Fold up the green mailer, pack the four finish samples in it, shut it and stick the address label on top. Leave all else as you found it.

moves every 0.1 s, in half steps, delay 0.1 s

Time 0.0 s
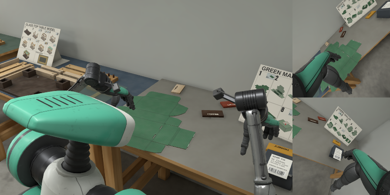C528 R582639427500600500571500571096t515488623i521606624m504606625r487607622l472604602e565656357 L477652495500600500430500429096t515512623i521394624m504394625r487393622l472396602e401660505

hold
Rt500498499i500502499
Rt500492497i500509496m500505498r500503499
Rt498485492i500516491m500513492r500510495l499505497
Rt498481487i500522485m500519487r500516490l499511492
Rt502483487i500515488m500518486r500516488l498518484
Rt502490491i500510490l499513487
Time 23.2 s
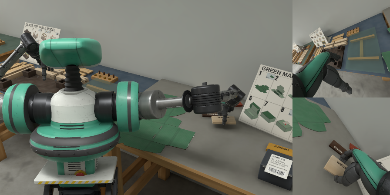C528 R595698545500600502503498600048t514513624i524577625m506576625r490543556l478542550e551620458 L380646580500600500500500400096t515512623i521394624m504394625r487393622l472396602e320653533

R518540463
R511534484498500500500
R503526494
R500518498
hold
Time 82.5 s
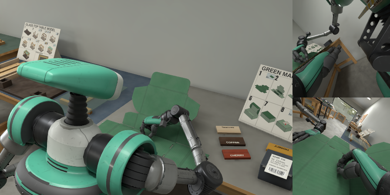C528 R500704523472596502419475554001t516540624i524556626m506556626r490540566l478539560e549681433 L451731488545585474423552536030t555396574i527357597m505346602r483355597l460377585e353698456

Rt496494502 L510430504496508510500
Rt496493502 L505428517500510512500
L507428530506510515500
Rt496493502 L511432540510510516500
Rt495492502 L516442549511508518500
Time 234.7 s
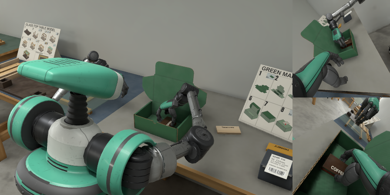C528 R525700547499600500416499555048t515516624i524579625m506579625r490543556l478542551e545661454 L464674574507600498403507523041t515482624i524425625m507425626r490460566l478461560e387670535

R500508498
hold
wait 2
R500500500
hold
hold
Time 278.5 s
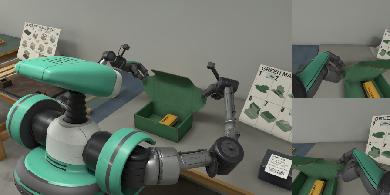C528 R568661545444571542564505577012t515532624i524559625m506559625r490540566l478539560e561651426 L500661591560571463453494412007t515464625i523441625m506444625r490460566l479461560e409670534

Rt499504500i500495500m500495500 Lt500495500i500505500m500505500
Ri500495500m500495500 Lt500499500i500505500m500501500
Rt500504500i500495500m500501500 Lt500500499i500505500m500500499
Rt500504500m500502500 Lt501492498i500502499m499504498
Rt500504500i500499500m500502500 Lt502481493i499505497m499510496r500500498l500500498
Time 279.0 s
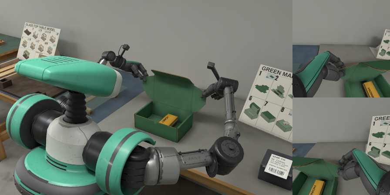C528 R568661545444571542564505577002t515537624i524552626m506555625r490540566l478539560e561651426 L500661591560571463453494412001t515463625i524447626m507446626r490460566l479461560e409670534

Rt501505498i499496498m500496498r500500499 Lt503471488i498509495m499514493r500500497l501500497
Rt502515494i497491496m499490496r500500497l500500498 Lt503470487i497512495m499515492
Rt503523489i496485493m499487493l501500497 Lr500500497l501499497
Rt503525488i496485493m499488494r500500497 Lt503472487r500500497
Rr500500497l501501497 Lm502516491l500500498
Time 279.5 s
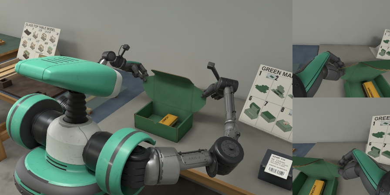C528 R568661545444571542564505577000t515539623i526551625m506552624r490540564l479539557e561651426 L500661591560571463453494412000t514460625i523448625m502447626r490460562l479460556e409670534

Rr500500497 Lr500500497l500500498
Rt503526488i492487494r500500497l500500498
Rr500500497l500500498 Li497511494m500515491r500499497l500499498
hold
Rr500501498l500501498
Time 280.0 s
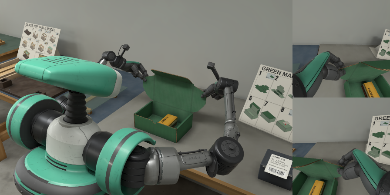C528 R568661545444571542564506577000t515539623i524551625m506552624r490540559l479540554e561651427 L500661591560571463453494412000t515459625i522447625m505447626r490459558l479460553e409670534

L498500500r500499498l500499498
hold
Ri496485493r499501498l500501499
Lt503472487m502516491r499498499
R497498495500510500500 L496500497500490500500
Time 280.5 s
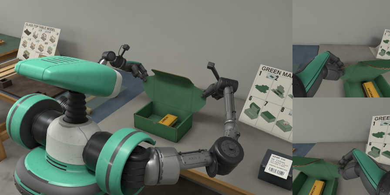C528 R568661545444571542564505577000t515539623i524551625m506552624r490541557l478541552e561652427 L500661591560571463453494412000t514459624i522447624m503447626r490458556l478459551e409670534

R489498490500526498500r500502499 L494500489502476500500
R481498481503544496500e509506459 L490500478504456499500
R470498475505562495500e506514463 L487500467506438499500
R464498474505568495500 L489500460506434499500
R461498479505562495500 L495500459504440499500
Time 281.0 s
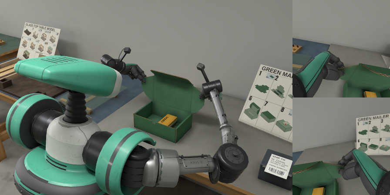C528 R564661541468571562590501544000t513540623i523550625m506553625r490543556l478542551e563653418 L498661586570571493492499400000t513459624i522448624m504446626r490457556l478458551e402678531

R462498485503550496500 L503500460502450498500
R459500491502540500500t506523490i497487494m499486493l500500499 L509500461500460498500
R458498497502532500500 L513500460500468498500
R457498503500526500500 L517500462500474500500t503474488i499513495
R458500507498522500500i493487494m504485492 L520500465500476500500
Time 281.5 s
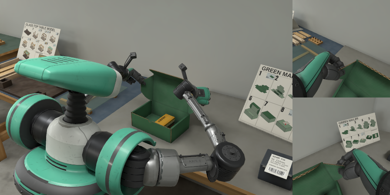C528 R556661538494570571600499510000t512540623i527549625m501553625r490543556l478542551e561655425 L498660578568570519527500404000t515459625i522445625m504449625r490457556l478458551e407681528

R458500509500522502500t508525489m504486492 L524500467498478500500t500473487i498515494m501513492e537494498
R459502513500522502500i494485493 L528500468498480500500
R462504518500524500500 L534500469498478500500
R467504517502522498500t505524489i500482492m500491495e477494553 L529502470502480498500t497473487i498516493m499513493
R468506509507516497500 L521506471507484495500
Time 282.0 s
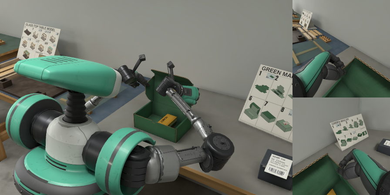C528 R548661541510569571599499488000t517538624i519553626m507551624r490543556l478542551e556654438 L503660572563570534548501412000t518460625i523445625m507448625r490457556l478458551e418680527

R468512499511510494500t500526488i501483493m499492496 L511512469512492490500
R467514488518502489500 L502514466516498487500t495472486m497512493
R468518483521496485500t492526488i492482492m498496498 L496520463521504485500i497515494
R469522481523494484500 L496522463523506484500
R472526483523492484500t490526488i489481491m499498499 L498526465523508484500e448530483
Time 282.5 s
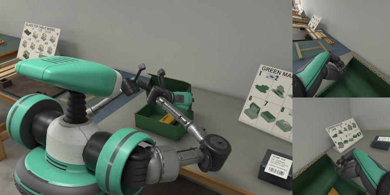C528 R544664537522556580597491479000t523538624i529554627m505548622r490543556l478542551e556659437 L501664566566557549555509417000t519459625i524443626m508447625r490457556l478458551e412687524

R472528483523492484500 L495528469521508483500t493473487e446526485
R474530484521492485500t490526488 L495530471521508485500
R474530485519492485500 L494534473520508487500
R478532488518492487500e495536479 L496534475518508487500
R477532490516492487500t490526488e490546476 L498536477516506489500
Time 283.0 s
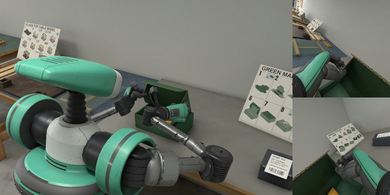C528 R541670532528537589596483477000t522538624i528555627m506548623r490543556l478542551e556665431 L497669561573537558556517419000t518459625i525443626m508447625r490457556l478458551e400692520

R479534492514492488500e488546478 L499536480516506490500
R481532493512492488500t489526488e489538480 L499536484513506492500
R485532495512494490500e491532482 L498536486511506494500
R486532498510494489500i491479491m500499500e490528484 L500536488509506495500
R486530500506494491500e492526487 L502534490507506497500t493474487m498513494
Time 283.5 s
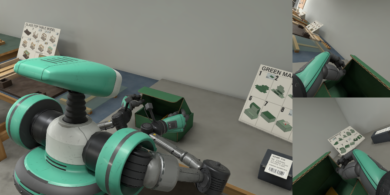C528 R539677528530522593594478475000t520538624i527555627m506549623r490543556l478542551e553675426 L495676558575522562558523422000t518459625i525443626m508447625r490457556l478458551e393695516

R488530500501494494500e492524487 L502534490504506499500
R492528501501494496500t493524488i496479491m500495498e492520487 L505526493
R496522501e492518488 L507520493502506500500t493473487i495517493m496511494
R495516503e493514493 L507514495
Ri497477490m500494497 L507508495500504502500i495515494m496512494
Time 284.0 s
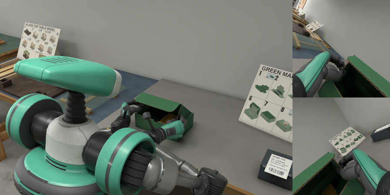C528 R538681527530518594594475475000t515539624i521556627m506552625r490543556l478542551e551680423 L494681557576518562558524422000t516460625i526444626m507448626r490457556l478458551e390696515

Ri498478490
Lm499512494
Lt496473487i497517493m500512493
hold
hold
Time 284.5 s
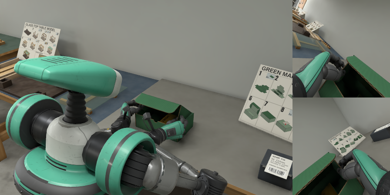C528 R538682527530518594594475475000t515539624i521555627m506552625r490543556l478542551e551680423 L494681557576519562558524422000t517460625i526444626m508448626r490457556l478458551e390696514

Lt494472487i495515494m498511495
Rt496518492i499483493m500496498
Rt498506498i500495498m500499499 Li494517493m497510495
Rt500499500i499500500m500501500
Ri499501500m500502500 Lm498511494
Rt500499500i499501500m500502500 Lt496473487i499518492m500513493
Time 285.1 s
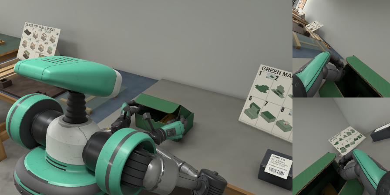C528 R537682527529518594594475476003t515537624i521558627m507552625r490543556l478542551e551681423 L494681557576519562557524422000t514460625i520444626m505448626r490457556l478458551e390696514

hold
Rt499498500i499500499m500502500
Rt499494500i500505499m500507500r500499502l500499501 Li499515493m496511494
Rt499494500i501504498r500498506l501498505
Rt500497500i502502497r500499504l501499504
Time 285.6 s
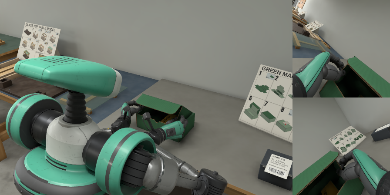C528 R537682528528519594594475477013t515533624i521563627m507558625r490542557l478541551e551680423 L495681557577519561557524421000t514460625i523445625m507448626r490457556l478458551e390696514

R500500500t500499500i502500497m500503500r500497504l500500505 Li496515494m499511494
R497498493t500498500i502502498m500504500r500498504l500499504
R492498485i502501499l501499504e494514489
R479496466i502500500e488528474
R472494447r500500502e483536459
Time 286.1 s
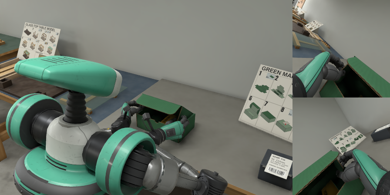C528 R536682526528519594594475477021t515529624i524567624m507564625r490539564l479539558e550683420 L495681556577519561557524421000t515460625i522445625m507449625r490457556l478458551e390696514

R484488438496498499500i501498501l500500501e490528441
R508486439490496498500t500499500m500501500r500501501e505506432
R541482448478494496500i499499501r500501501e531466426
R566478460466490494500t500496500i499503500m500504500e548430423
R570468479453482492500i499503500e549410435
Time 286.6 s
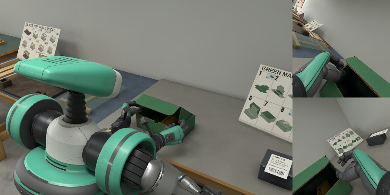C528 R538679511525530592594471484022t514528624i525566625m507565625r490540566l479539560e554679403 L495681556577519561556524421000t514460625i522445625m507449625r490457556l478458551e390696514

R561464496441478490500e544410457
R555460509433476491500t501495500i499505500m500505500
R550458517429474490500t501497500i500503500m500503500
R541456519429470490500t500493500i500507500m500507500
R529452521433466491500t500497500i500502500m500503500
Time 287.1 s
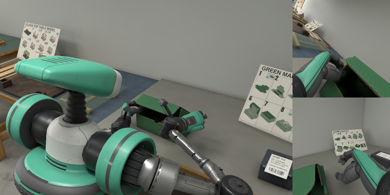C528 R553671511513573567591465521034t515522624i524572625m507572625r490540566l479539560e562660399 L495682556577519561556524421000t514460625i522445625m507449625r490457556l478458551e390696514

R509444522437460491500t500493500i500507500m500507500
R488438524440454494500t500498500i500502500m500502500
R473434528442450494500t500493500i500507500m500507500
R464438531446452495500t500498500i500502500m500502500
R451450538456460497500t500493500i500507500m500507500e483450601
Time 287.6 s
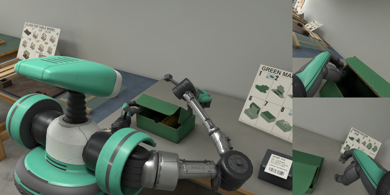C528 R552657515501598521572485568050t515515624i524579625m507580625r490540566l479539560e563650420 L495681556577519561556524421000t514460625i522445625m507449625r490457556l478458551e390696514

R437468546466470498500t500498500i500502500m500501500
R422488556478482500500t500494500i500505500m500505500
R408504564489492502500t500498500i500501500m500501500
R402514567496498501500t500498500i500502500m500502500
R398514566498500502500t500501500i500499500m500499500
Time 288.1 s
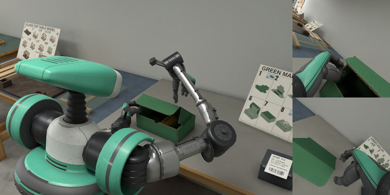C528 R533652528498600498557502582060t515509624i524584625m507584625r490540566l479539560e554643445 L495682556577519561556524421000t514460625i522445625m507449625r490457556l478458551e390696515

R400514566498502502500e440486577
R408514562498500502500m499500500e440484567
R432510545498500502500m499500500e454488545
R457506529e471488526
R480504513e488490510 Lt496472486i498515493m499510495
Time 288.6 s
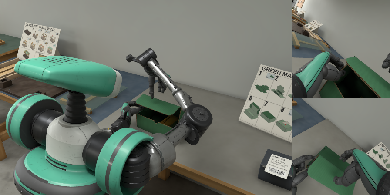C528 R511656543497600495557506582059t515510624i524584625m506584625r490540566l479539560e541639460 L495682556577519561556524421000t514460625i522446625m507449625r490457556l478458551e390696514

hold
hold
hold
hold
hold
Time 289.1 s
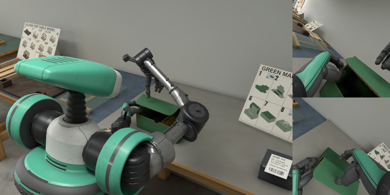C528 R509656544497600495557506582059t515510624i524584625m506584625r490540566l479539560e540639460 L495682556577519561556524421000t514461625i522446625m508448625r490457556l478458551e390696514

R500498500
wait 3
R503508496500502500500 Lt496473488i499513494m498509496
R503518492 Lt495474488m498508496
R504530490500504500500 Lt495475489i499512495
R506534489500506502500 Lt495476489i498511495
R504530490500506502500
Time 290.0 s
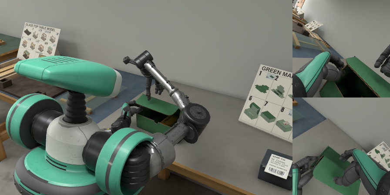C528 R510660543497600495559506580059t515510624i524584625m506584625r490540566l479539560e542642459 L495682556577519561556524421000t514461625i523445625m507448625r490457556l478458551e390696514

R503520492500504500500 Lt496482493i498509497m499506498
R501510496 Lt498494498i500503499m500502499
Lt500501500i501500500m500499500
Lt500501500i500499500
Lt499502500i500498500m500498500
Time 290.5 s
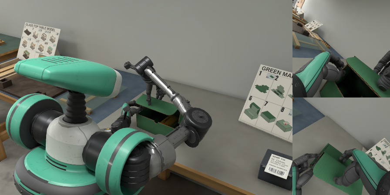C528 R510664541496600495561506579059t515510624i524584625m506584625r490540566l479539560e543644458 L495682556577520561556524421003t515463625i524443626m507447626r490457556l478458551e390696514

Lm500498500
Li500499500m500498500
Rm501499500 Li500499500
Lt500502500i500498500m500498500
Lt500504500i500495500m500493500r500502504l500501503
Li500496500r500501504
Li500499500m499496500r500502507l501502506
Lr500500504l501501504
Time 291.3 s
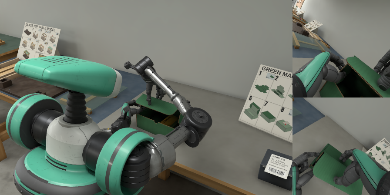C528 R510664541496600495561506579059t515510624i524584625m507584625r490540566l479539560e543644458 L495682556577520561556524421014t514467625i524438625m507439626r490458559l478460553e390696515

Lr500500504
Lt501501500i500499500m500499500r500500502l500500502
L496498497t501504500i500496500m500496500r500500502
L489498490l500500502
Rm499499501 L474496471r500500501
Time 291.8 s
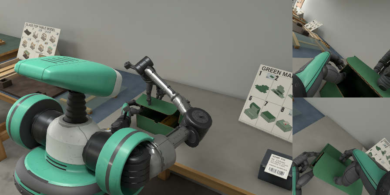C528 R510664541496600495561506579059t515510624i524584625m507584625r490540566l479539560e543644458 L495682556577520561556524421018t515470625i524437625m506437626r490459564l478461558e389696514

L458494458r500501501
Rm499499501 L447492465499502504500e448486497
L443492486498504510500r500501501e436470507
Rm500498500 L441490523497510520500e422448519
L443486551493514531500t500501500i500499500m500499500e412424528
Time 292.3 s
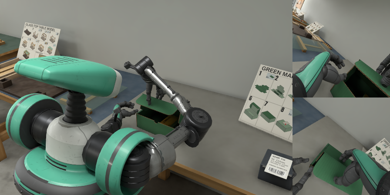C528 R510664541497600496561506579059t515510624i524584625m506584626r490540566l479539560e543644458 L483680550577524559553526419021t515471625i524435625m506435626r490460566l478461559e375691515

L454482565490520545500t500504500i500496500m500496500e421404535
Rm500498499 L469480566488526557500t500501500i500499500m500499500
L479482563485528564500t500506500i500494500m500494500
L485480562485530566500t500501500i500499500m500499500
L492482559485534562500t500506500i500494500m500494500
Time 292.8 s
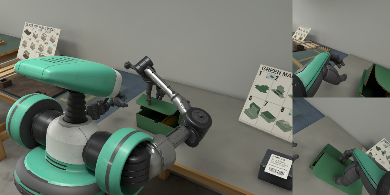C528 R510664541497600495561506579058t515510624i524584625m506583625r490540566l479539560e543644458 L473678566567563539520535409030t515475625i524431625m506431626r490460566l478461559e361668523

Rm500499500 L499486557487542555500t500501500i500499500m500499500
L508496550485552538500t500506500i500494500m500494500
L519504546484562522500t500501500i500499500m500500499
L525508543484570511500t500506500i500495500m500495500
L531508544483572505500t500501500i500499500m500499500
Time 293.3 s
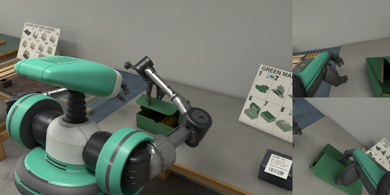C528 R510664541497600495561506579058t515510624i524584625m506583625r490540566l479539560e543644458 L475677578549587504467523409039t515480625i524426626m506427625r490460566l478461559e364660528

L533510544482572501500t500506499i500494500m500494500
L535514542482572501500t500501499i500499500m500499500
L540518537484566501500t500506500i500495500m500494500
L545522532488560500500t500502500i500499500m500499500
L555536525492544501500t500507500i500494500m500493500
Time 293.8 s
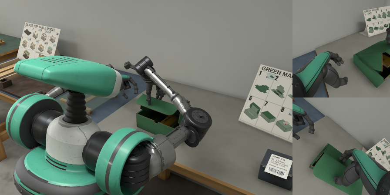C528 R510664542497600495561506579058t515510624i524584625m506583625r490540566l479539560e543644458 L483681587536586463419510443050t515486624i524421626m506421625r490460566l478461559e390662537

L561548522496526501500t500510500i500489500m500490500
L552546515498512502500t500510500m500490500
L537534508
L518520503
Rm501500500
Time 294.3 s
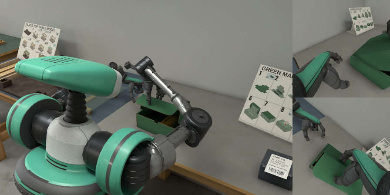C528 R510664542496600495561506579058t515510624i524584625m506583625r490540566l479539560e543644458 L495690590529584453409508458072t515496625i524410626m507410625r490460566l478461559e410660537

hold
L500500502
hold
Rm499500500
L500500498
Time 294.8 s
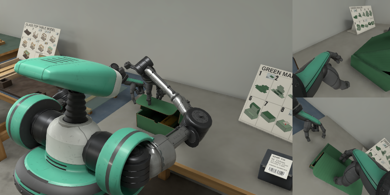C528 R510664541496600495561506579058t515510624i524584625m507583625r490540566l479539560e543644458 L496691591529584454410508458073t515497624i524409626m507410625r490460566l478461559e410660537

L510504491
R500500500t500498500i500502500m500502500 L521512481
R502506502505500495500 L540522468
R505514505512500490500m500502500 L550528458
R510524512518500487500t500496500i500503500m500503500 L548528455e501520494
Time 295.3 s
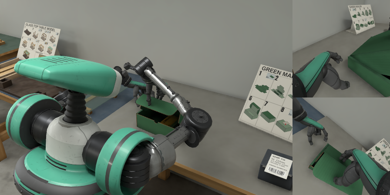C528 R511665542500600499561501579062t515508624i524585625m506585625r490540566l479539560e544644457 L503695585528584454410508458073t515497624i524409626m507410625r490460566l478461559e411664536

R515532517521500485500t501498500i500502500m500502500 L536524457
R515534519523500484500 L520514467
R515534519523500484500i500499500 L504506474
R510530514521500485500t500508500i499496500m500497500r500500499l500500499 L498500486
R507524507516500487500t500511501i499495501m500496500r500500498l500500498e508508489
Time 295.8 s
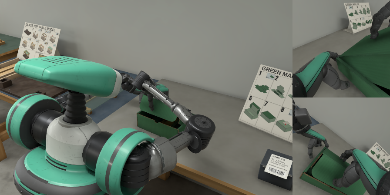C528 R515673547513598517560478577068t515503624i524586625m506587625r490540566l479539560e546649454 L507698577529584455410508457074t515497624i523407625m507410625r490460566l478461559e408667535

R504514503512500492500r500500497 Li501503500
Rt500503500i500502500m500501500r500500501l500500501 Li501504500
hold
Rr500500503 Li501505501
Rt501503500
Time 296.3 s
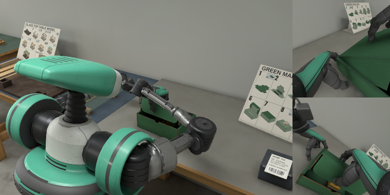C528 R515674548517596522559473576065t514506624i523586625m506586625r490540566l478539560e547650453 L507698577529584454410508457074t515497624i523407625m507410625r490460566l478461559e408667535

Rr500500502l501500500 Li501505501
R502502500t501504500 Li502506500
R500506500505500497500t501505500
R498512498509502493500 Li502506500
R495520493512502490500t501506501r500500499
R492526488512500490500t501504501i500502500m500502500 Li501506501
